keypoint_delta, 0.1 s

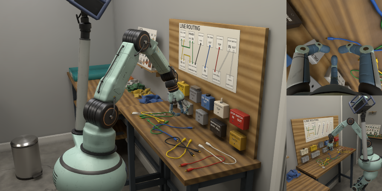R 210 624 1637, 33 94 -6, -70 28 66, 24, tips 0 -21 132, 17 10 131, -16 10 132. Base. Camera 714, -1 29 96, 100 2 0

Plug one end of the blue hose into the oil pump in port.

R479510512547470501534492486t500499501i501500501m499501501 B500500500
